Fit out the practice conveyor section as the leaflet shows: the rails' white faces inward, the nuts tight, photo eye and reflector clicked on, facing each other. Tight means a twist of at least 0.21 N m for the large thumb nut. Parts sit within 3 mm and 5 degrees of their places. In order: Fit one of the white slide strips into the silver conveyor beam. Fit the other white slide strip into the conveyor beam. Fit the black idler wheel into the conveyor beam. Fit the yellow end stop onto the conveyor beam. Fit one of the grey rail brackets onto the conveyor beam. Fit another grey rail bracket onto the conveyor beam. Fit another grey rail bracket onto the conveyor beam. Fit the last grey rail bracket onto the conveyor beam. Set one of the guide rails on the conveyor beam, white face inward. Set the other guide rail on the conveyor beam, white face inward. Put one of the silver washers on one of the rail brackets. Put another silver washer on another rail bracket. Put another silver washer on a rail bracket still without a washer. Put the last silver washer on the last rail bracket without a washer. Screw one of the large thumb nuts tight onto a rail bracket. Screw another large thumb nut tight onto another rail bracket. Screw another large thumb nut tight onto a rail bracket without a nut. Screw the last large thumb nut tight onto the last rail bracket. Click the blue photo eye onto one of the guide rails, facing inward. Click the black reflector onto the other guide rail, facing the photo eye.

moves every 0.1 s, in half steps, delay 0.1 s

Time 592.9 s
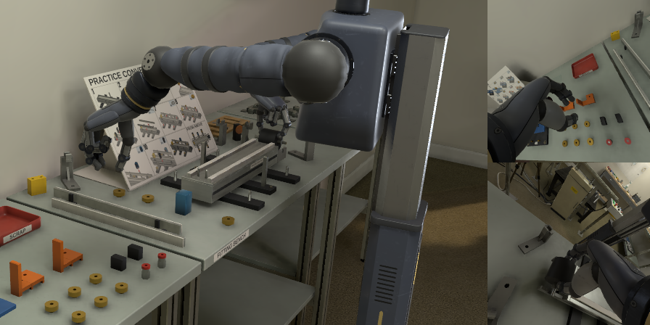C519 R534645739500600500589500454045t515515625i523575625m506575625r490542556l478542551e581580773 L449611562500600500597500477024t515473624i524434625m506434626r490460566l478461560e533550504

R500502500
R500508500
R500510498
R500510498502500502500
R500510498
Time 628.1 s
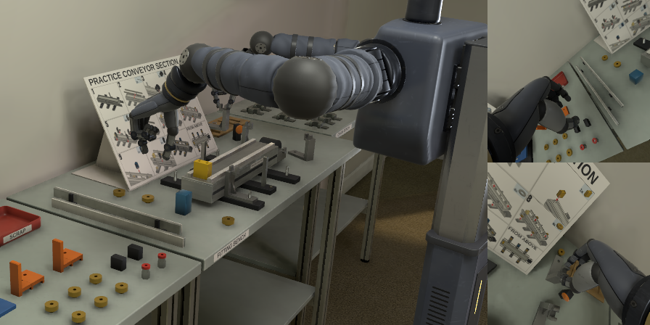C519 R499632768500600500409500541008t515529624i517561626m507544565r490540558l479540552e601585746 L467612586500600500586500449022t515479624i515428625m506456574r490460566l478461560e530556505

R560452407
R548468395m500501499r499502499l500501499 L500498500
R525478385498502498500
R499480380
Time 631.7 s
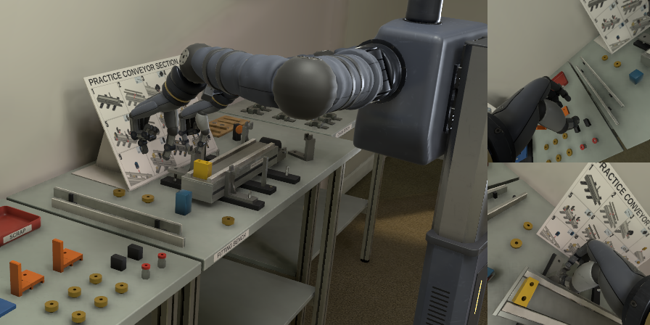C519 R481638674501600502412500548009t516529625i516561626m507545563r490543556l478542551e564591716 L467612586500600500586500449022t515479624i515428625m506456574r490460566l478461560e530556505

R500510500
R502510500
R502510500
R502512500
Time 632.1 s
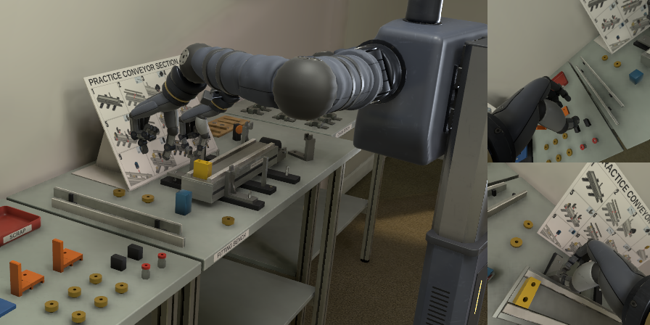C519 R481640674501600502413500549008t517529625i515561626m507545563r490543556l478542551e564592715 L467612586500600500586500449022t515479624i515428625m506456574r490460566l478461560e530556505

R502512500
R500510500t501515495
R500510500
hold
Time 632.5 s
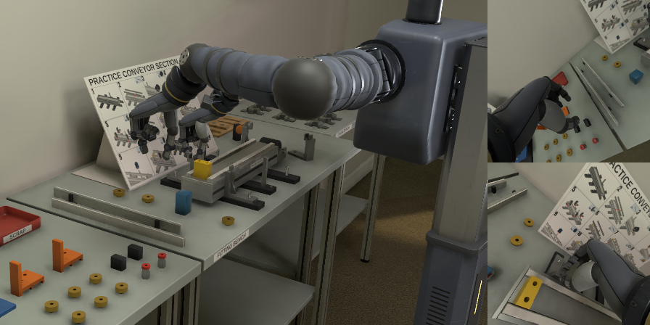C519 R481643674501600502413500549008t516530625i515561626m507545563r490543556l478542551e564593715 L467612586500600500586500449022t515479624i515428625m506456574r490460566l478461560e530556505

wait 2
Rt500507498i501492498
Rt500501500i500500501
Rt500499500i500502500
Rt500497500i500502499
Rt500496500i499503499
Rt500492500i500509499m500500502r500499502l500499501
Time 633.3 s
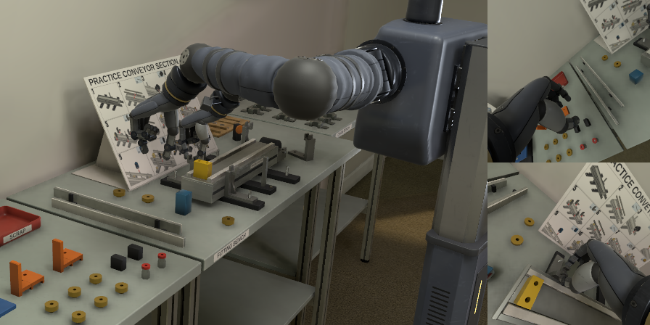C519 R481644674501600502413500549011t516528624i515564626m507545563r490543556l478542551e564594715 L467612586500600500586500449022t515479624i515428625m506456574r490460566l478461560e530556505

Ri500509500m500500504r500500504l501498505
Rt499497500m500499504r500498506l500499504
Ri500502500m500498508r500499503l501498504
Rm500499507r500497504l500499504
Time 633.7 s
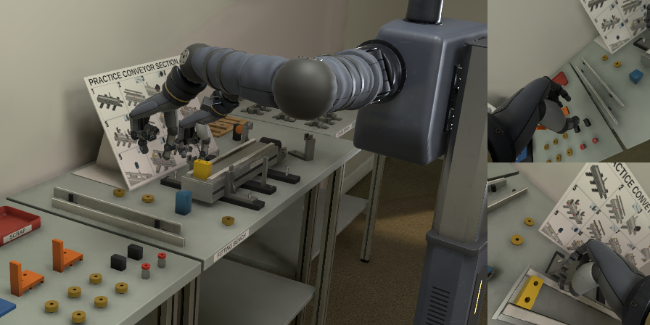C519 R482644674501600502413500549023t516521624i515572626m507545566r490542560l478540554e564594715 L467612586500600500586500449022t515479624i515428625m506456574r490460566l478461560e530556505

Rr500498503l501499504
Rm499501503r500499503
Rr500500502
Rm500500501
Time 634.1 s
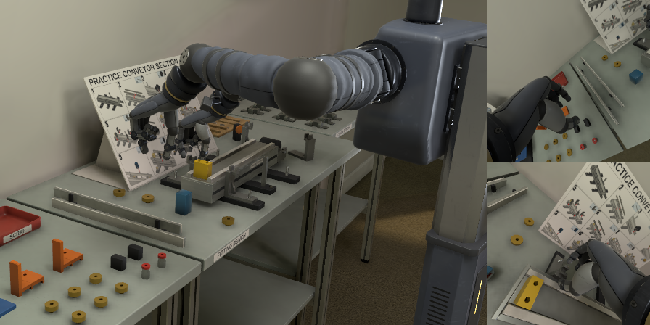C519 R481644674501600502413500549022t515521624i515573626m506544574r490540565l479539559e564594715 L467612586500600500586500449022t515479624i515428625m506456574r490460566l478461560e530556505

Rr500501501
Ri500499500
R502488500t500499500i500501500
R502466502
R508452522500498500500
R523452559e529472551
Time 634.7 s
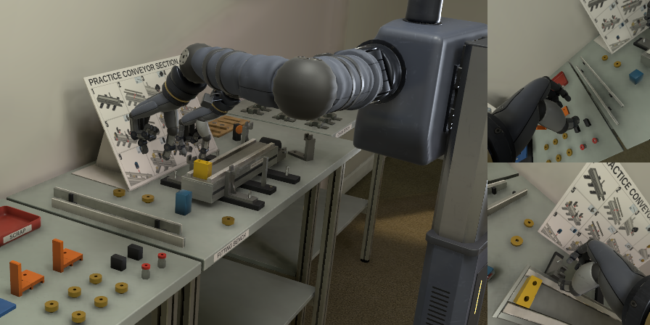C519 R482640674500600502413500549023t515521624i515574626m506544574r490540566l479539559e564592715 L467612586500600500586500449022t515479624i515428625m506456574r490460566l478461560e530556505

R536466593500496500500i500499500e552476573
R544480611498494500500e570486580
R545492615498494500500e578494574
R545496615500494500500e581492566
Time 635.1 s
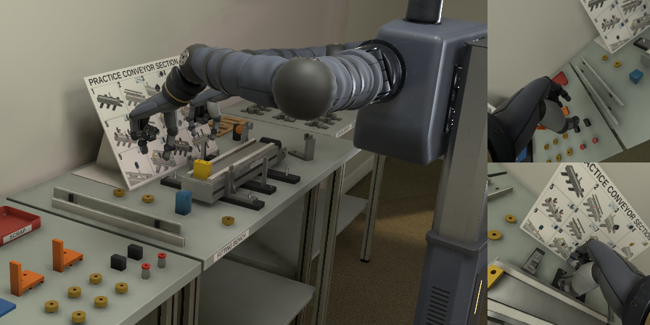C519 R488633691500600502411500546023t515521624i515573626m506544574r490540566l479539559e575588729 L467612586500600500586500449022t515479624i515428625m506456574r490460566l478461560e530556505

R546500613500494500500e585492560
R544500613498492500500e585490552
R545500615498492500500
R545500615498494500500
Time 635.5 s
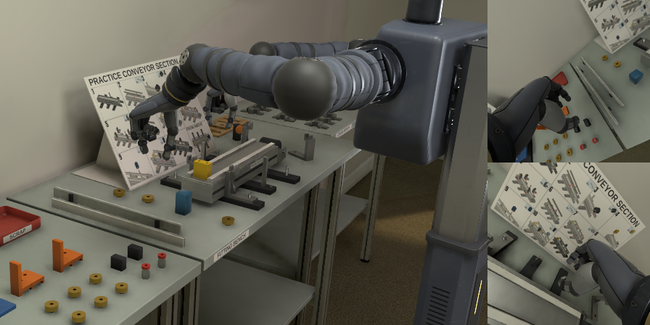C519 R498632716500600501409500541023t515521624i515573626m506544574r490540566l479539559e593586743 L467612586500600500586500449022t515479624i515428625m506456574r490460566l478461560e530556505

R545502615500494500500
R543502615500492500500
R546504613500492500500e566482519
R546504613498494500500e556482515
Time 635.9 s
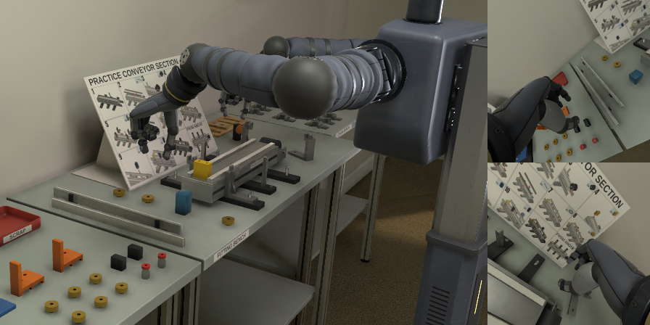C519 R508633741500600500407500536023t515521624i515573626m506544574r490540566l479539559e610584749 L467612586500600500586500449022t515479624i515428625m506456574r490460566l478461560e530556505

R542510607498496500500
R536518593
R527526569500498500500
R515532538
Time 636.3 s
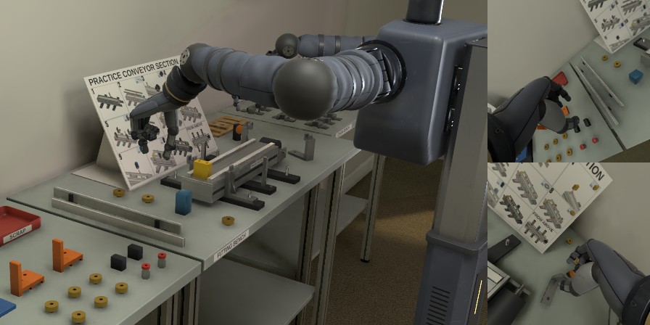C519 R517635764500600499406500533023t515521624i515573626m506544574r490540566l479539559e620583751 L467612587500600500586500449022t515479624i515428625m506456574r490460566l478461560e530556505

R506528516
R502514504502500500500
hold
hold
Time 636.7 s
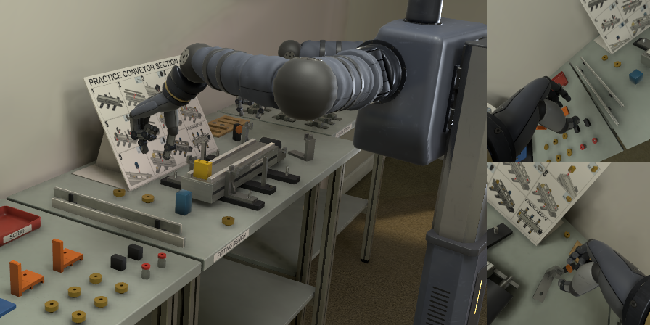C519 R519640770500600499405500532023t515521624i515573626m506544574r490540566l479539559e621585751 L467612586500600500586500449022t515479624i515428625m506456574r490460566l478461560e530556505

R500512498
R500526496
R500530496
R500524498
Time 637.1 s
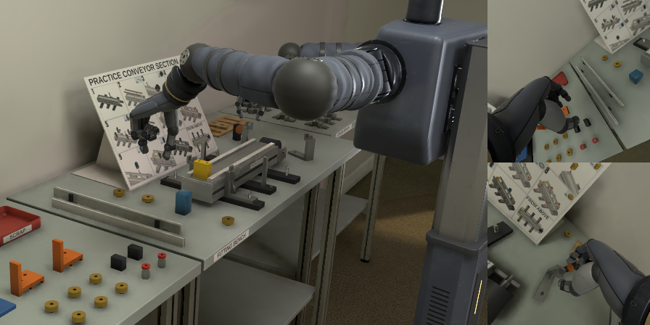C519 R519643769500600500405500532023t515521624i515573626m506544574r490540566l479539559e621586751 L467612586500600500586500449022t515479624i515428625m506456574r490460566l478461560e530556505

R500514500
R500506500t500504500i500495500
R500504500t500505500i500494500
R500506500t500505500i500494500
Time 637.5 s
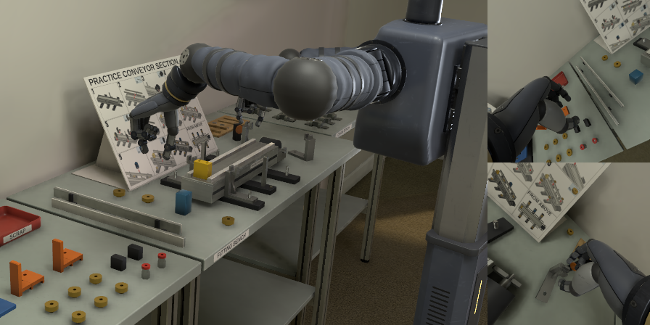C519 R519647769500600500405500533022t515521624i515572626m506544574r490540566l479539559e620587750 L467612586500600500586500449022t515479624i515428625m506456574r490460566l478461560e530556505

Rt500505500i500494500
Rt500504500i500494500
Rt500504500i500494500
Rt500505500i501493500
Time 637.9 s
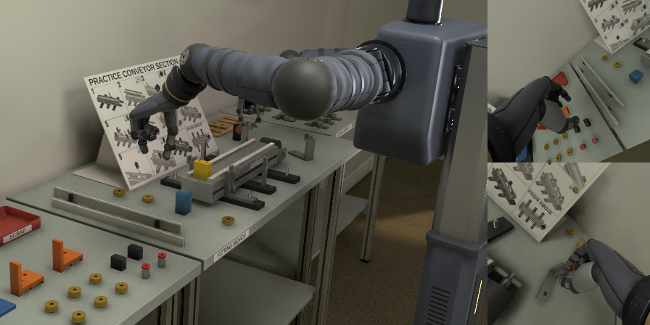C519 R519647769500600500405500532013t515527624i515566626m507544574r490540566l479539559e620588750 L467612586500600500586500449022t515479624i515428625m506456574r490460566l478461560e530556505

Rt500501500i500497499
Rt500506498i501492497m500500499r500500499
Rt501511496i502487495m500500497r500500497l500500498
Rt501515495i502485495l501500497
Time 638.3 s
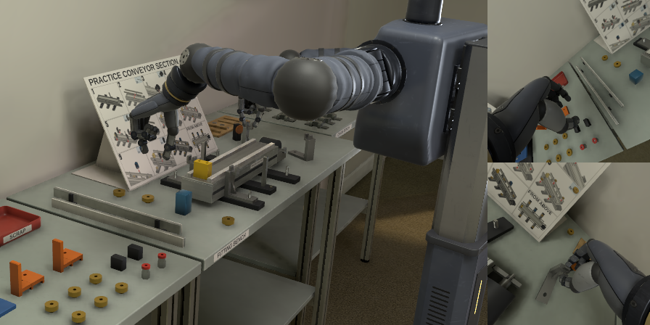C519 R519647769500600500405500532009t515529625i515562625m507544574r490540565l479539559e620588750 L467612586500600500586500449022t515479624i515428625m506456574r490460566l478461560e530556505

Rm500500497r500500497
Rt501515496m500500497r500500497l501501497
R500496500m500500497
R500482498m500500497r500500497l500500498
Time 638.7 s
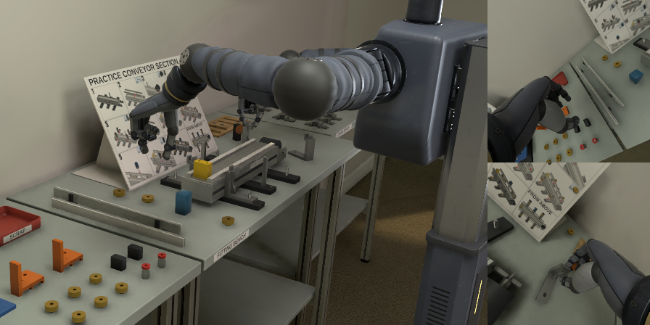C519 R519647769500600500405500532008t515529624i515561625m507544570r490540561l479539555e620588750 L467612586500600500586500449022t515479624i515428625m506456574r490460566l478461560e530556505

R500462496m500500497r500500497l500500498
R504436484
R511418468500502500500m500500497r500501498l500501498e518464508
R517416438500504500500e524462509
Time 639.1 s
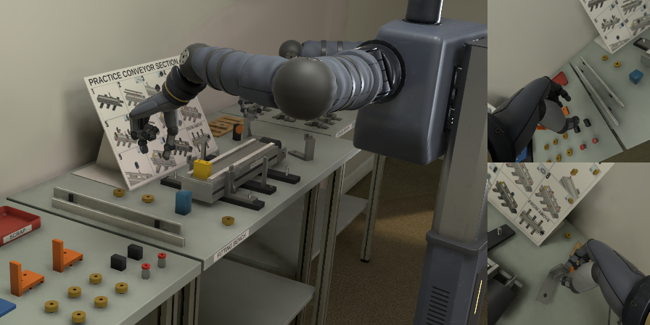C519 R519640768500600500405500533008t515529624i515561625m507544567r490540559l479540553e622585751 L467612587500600500586500449022t515479624i515428625m506456574r490460566l478461560e530556505

R524428411500506500500m500500497r500501498
R528448391500508500500
R531464385500510498500m500501498r499501499l500501499
R531478381498510498500
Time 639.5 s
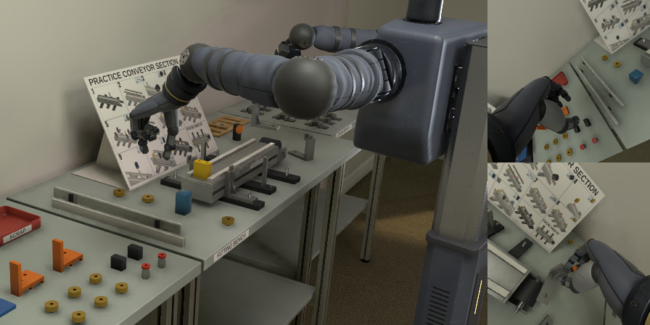C519 R525624747499600501407499538008t515530624i515561625m507544564r490541557l479540552e627579752 L467612586500600500586500449022t515479624i515428625m506456574r490460566l478461560e530556505

R531486379498510500500
R533498379498510498500r500502499e470504497
R533508383500508498500e462508497
R526528401500506498500
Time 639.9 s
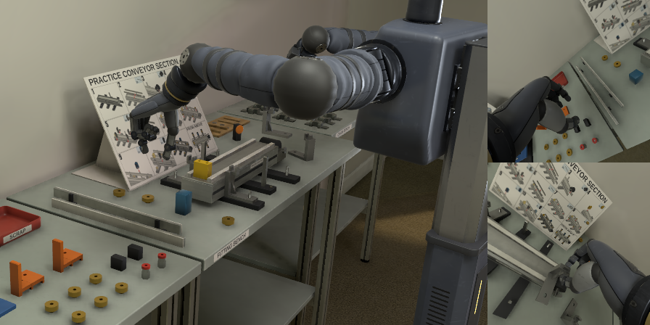C519 R532622721500600500410499545009t515530624i515561625m507545563r490543556l478541551e625579752 L467612586500600500586500449022t515479624i515428625m506456574r490460566l478461560e530556505

R518548424498504498500
R509552458498502500500
R504544486
R502526498
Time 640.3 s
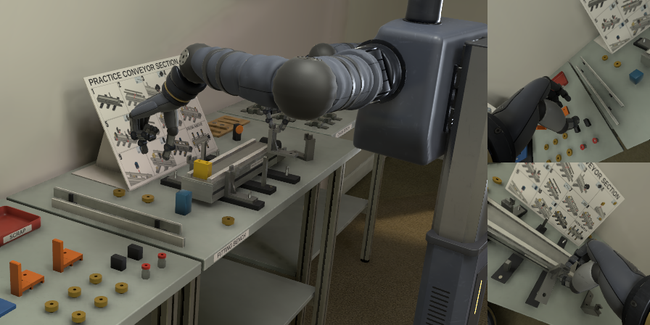C519 R535631707500600500412500547009t515530624i515561625m507545563r490543556l478541551e618585750 L467612586500600500586500449022t515479624i515428625m506456574r490460566l478461560e530556505

hold
R500500500
hold
hold
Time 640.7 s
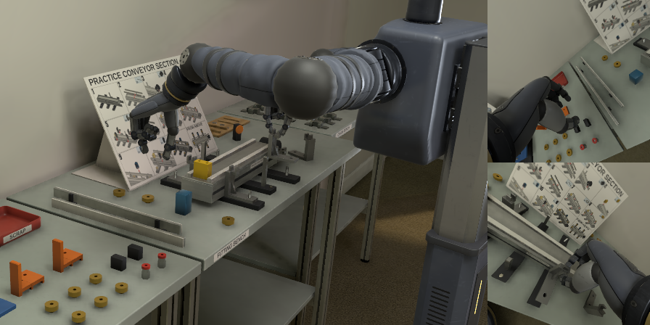C519 R535633707500600500412500547009t515530624i515561625m507545563r490543556l478541551e618587750 L467612586500600500586500449022t515479624i515428625m506456574r490460566l478461560e530556505

R496508504
R494514506
R494514504
R494510502
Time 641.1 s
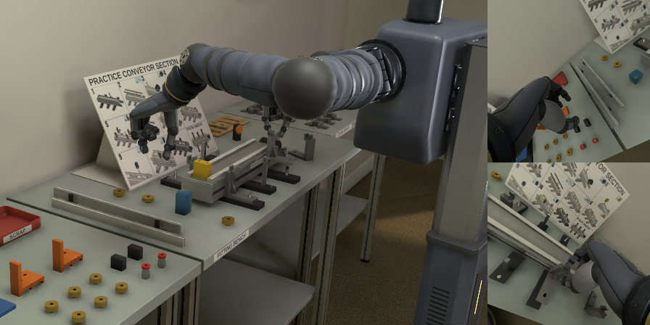C519 R534635708500600500412500547009t515530624i515561625m507545563r490543556l478541551e618588750 L467612586500600500586500449022t515479624i515428625m506456574r490460566l478461560e530556505

hold
R500502500500500502500
hold
hold
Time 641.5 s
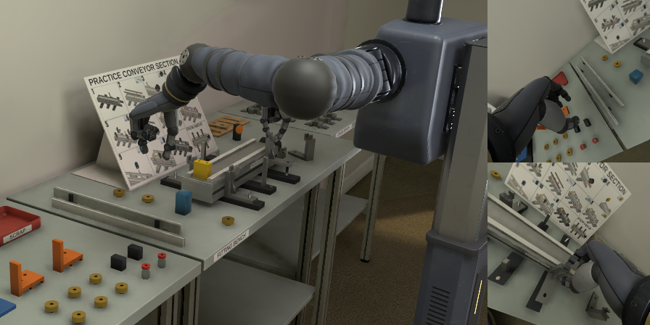C519 R534636708499600500412499547009t515530624i515561625m507545563r490543556l478541551e618589750 L467612586500600500586500449022t515479624i515428625m506456574r490460566l478461560e530556505

hold
hold
R500502502500502500500
R500506502
R500510500
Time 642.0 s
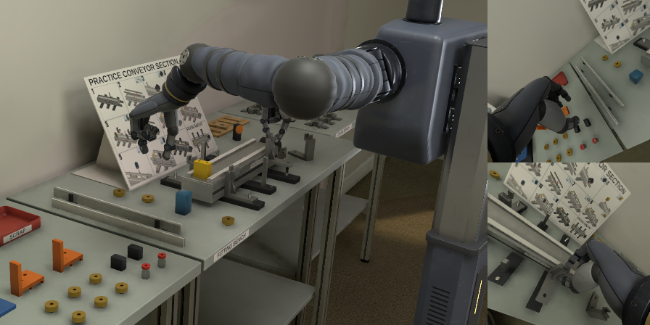C519 R534637709499600500412499548009t515530624i515561625m507545563r490543556l478541551e619589750 L467612586500600500586500449022t515479624i515428625m506456574r490460566l478461560e530556505

R500510500
R500510500
R500510500
R500510500
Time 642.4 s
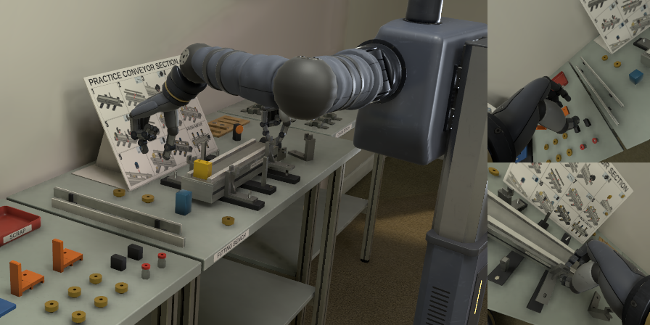C519 R534639709499600500412499548009t515530624i515561625m507545563r490543556l478541551e619590749 L467612586500600500586500449022t515479624i515428625m506456574r490460566l478461560e530556505

R500510500
R500510500
R500510500e498498500
R500512500
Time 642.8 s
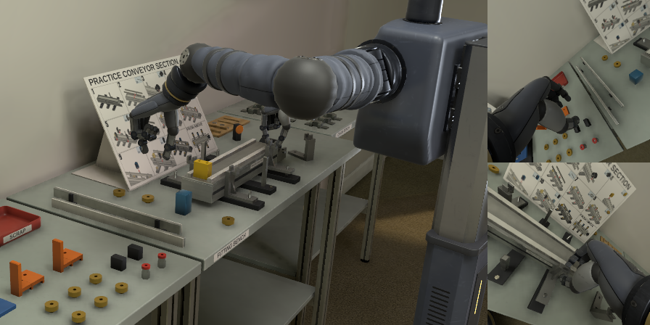C519 R534642709499600500412499548009t515530624i515561625m507545563r490543556l478541551e619591749 L467612586500600500586500449022t515479624i515428625m506456574r490460566l478461560e530556505

R500510500
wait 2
R500500500
hold
Rt502511497i502490497
Rt501504499i501496499
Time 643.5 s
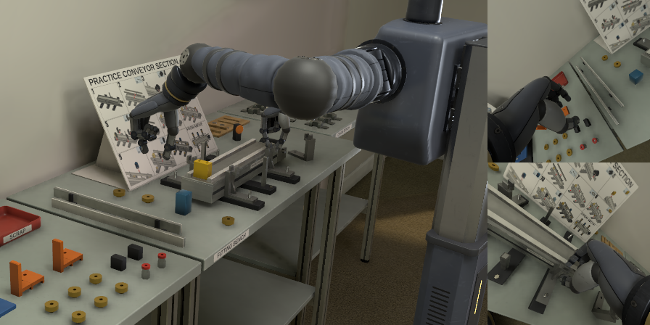C519 R534644709499600500412499548009t515529624i515561625m507545563r490543556l478541551e619591749 L467612586500600500586500449022t515479624i515428625m506456574r490460566l478461560e530556505

Rt500499500i500501500
Rt499498500i499502500
Rt500497500i500503500
Rt500496500i500504500
R500500500t500493500i500509500m500499505r500498504l500500503
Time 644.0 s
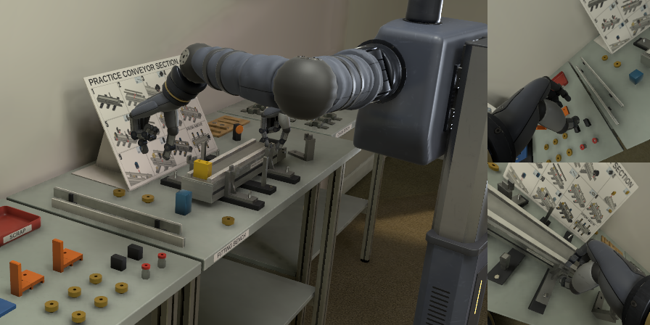C519 R534644709499600500412499548012t515527624i515563626m507545563r490543556l478541551e619591749 L467612586500600500586500449022t515479624i515428625m506456574r490460566l478461560e530556505

Rt500495500m500499506r500499503l500499503
Rt500498500m499500506r500498507l501498506
Rm499500506r500499504l500499504
Rm500500505r500500504l500500503
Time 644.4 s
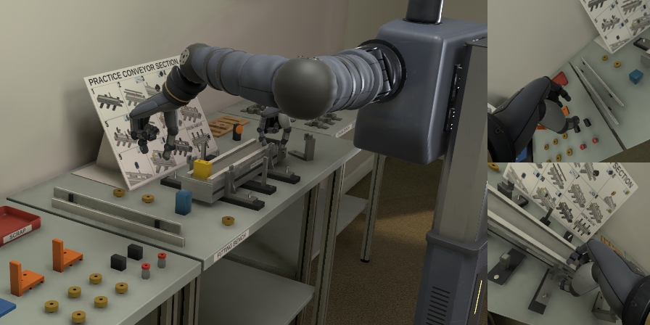C519 R534644709499600500412499548022t515521624i515572626m507544568r490542559l478541554e619591749 L467612586500600500586500449022t515479624i515428625m506456574r490460566l478461560e530556505

Rm500499504r500500502l500500502
Rm500500502r500500502
hold
R500496500t500499500m500500501r500500502l501500501
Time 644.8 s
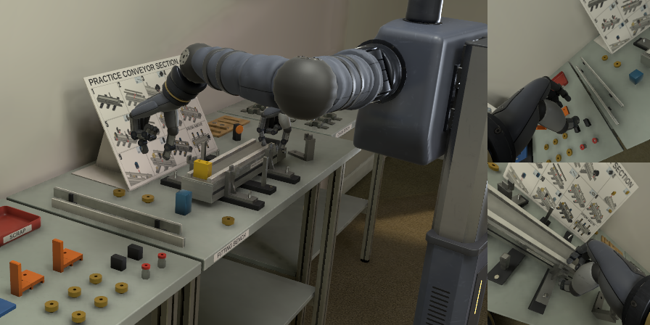C519 R534644709499600500412499548022t515522624i515573626m506544574r490541564l478540558e619591749 L467612586500600500586500449022t515479624i515428625m506456574r490460566l478461560e530556505

R500480500r500499501
R502462504r500499501
R517454524500504500500
R535456549500510498500
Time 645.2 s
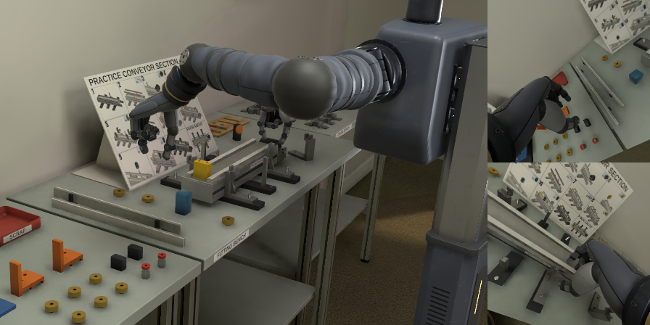C519 R534638709499600500412499548022t515521624i515573626m506543574r490540566l479540559e619590749 L467612586500600500586500449022t515479624i515428625m506456574r490460566l478461560e530556505

R550468569500516500500
R558484581500520500500e586468506
R562496585500524498500e584470500
R560500585500526498500e582472496
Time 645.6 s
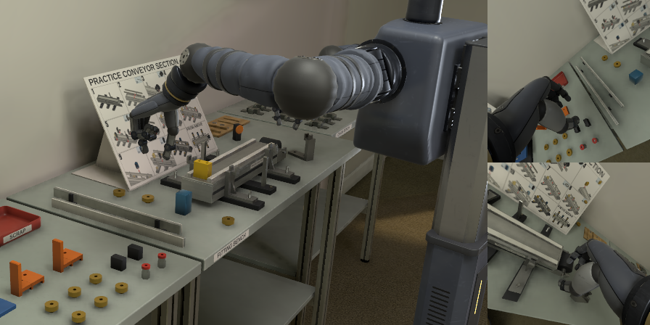C519 R545632725499600500419499559022t515521624i515573626m506543574r490540566l479540559e634583752 L467612587500600500586500449022t515479624i515428625m506456574r490460566l478461560e530556505

R558504583500524498500
R556510581500522500500
R550518571500518500500
R541524557500512500500
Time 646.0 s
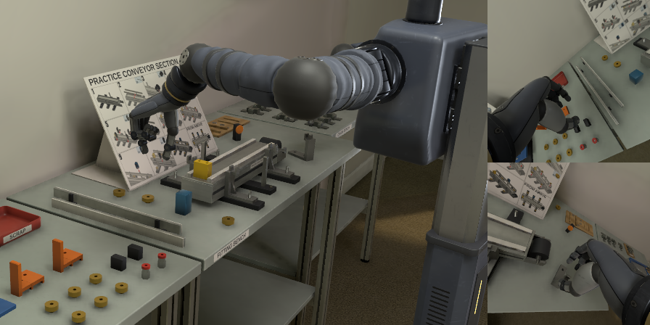C519 R558634743500600500431500572022t515521624i515573626m506543574r490540566l479540559e651578750 L467612586500600500586500449022t515479624i515428625m506456574r490460566l478461560e530556505

R523528535500506500500
R510530514
R502518504
hold
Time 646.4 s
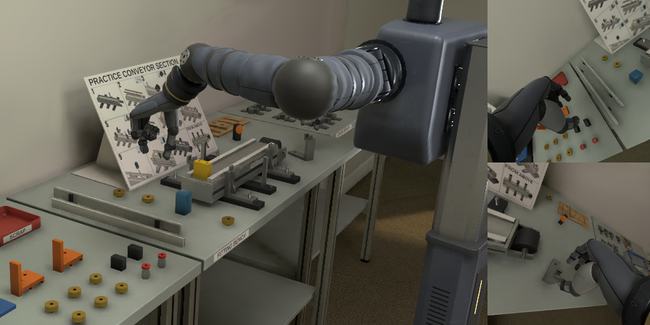C519 R562640749500600499434500575022t515521624i515573626m506543574r490540566l479540559e657577748 L467612586500600500586500449022t515479624i515428625m506456574r490460566l478461560e530556505

R500500500
hold
R500502500500502500500
R500514498
R500526498500502498500
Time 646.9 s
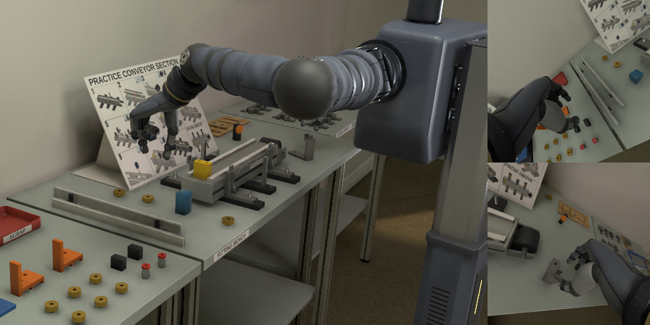C519 R562640749500600500434500575022t515521624i515573626m506543574r490540566l479540559e657577748 L467612586500600500586500449022t515479624i515428625m506456574r490460566l478461560e530556505

R502528498
R502524500500502500500
R500514500
R500508500t500504500i500495500
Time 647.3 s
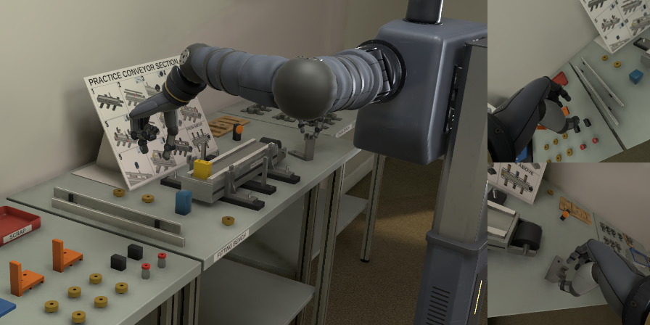C519 R562645749501600500435501576022t515521624i515573626m506543574r490540566l479540559e656579748 L467612586500600500586500449022t515479624i515428625m506456574r490460566l478461560e530556505

R500506500t500505500i500494500
R500506500i500494500
Rt500504500i500494500
Rt500504500i500494500
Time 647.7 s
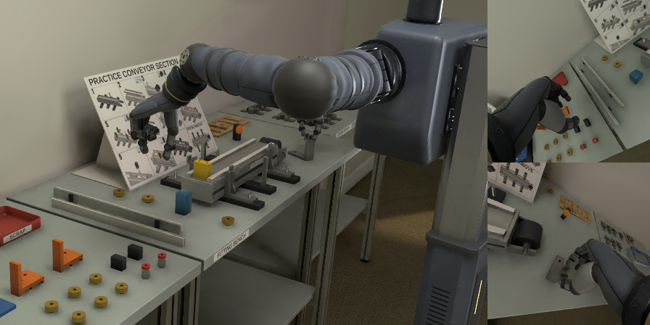C519 R562647749500600500435500576015t515525624i515568626m506543574r490540566l479540559e656580748 L467612586500600500586500449022t515479624i515428625m506456574r490460566l478461560e530556505

Rt500504500i500494500
Rt500504500i501493500
Rt500499500i500497499
Rt500505499i501493498m500500499
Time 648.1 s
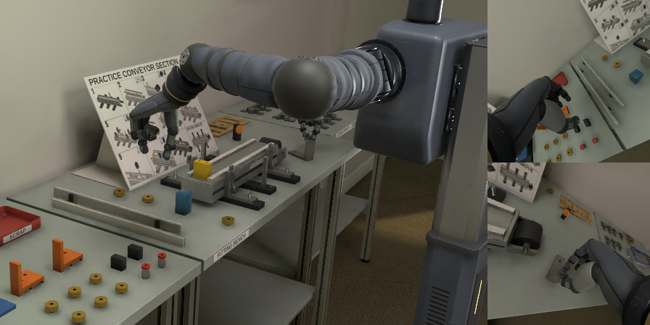C519 R562647749500600500435500576010t515528625i515563626m506543574r490540566l479540559e656580748 L467612586500600500586500449022t515479624i515428625m506456574r490460566l478461560e530556505

Rt501511497i502489496m500500497r500500497l500500498
Rt501516495i502486495
Rm500500497r500500497l501500497
Rt501515496i502485495m500500497r500500497
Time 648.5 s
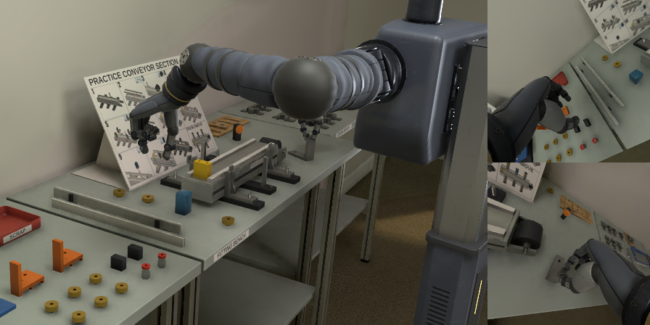C519 R562647749500600500435501576008t515529624i516561626m506544572r490540564l479540558e656580748 L467612586500600500586500449022t515479624i515428625m506456574r490460566l478461560e530556505

R500496500m500500497r500500497l501500498
R500482498m500500497r500500497l500500498
R498464498
R486438494m500500497r500501497l500500498
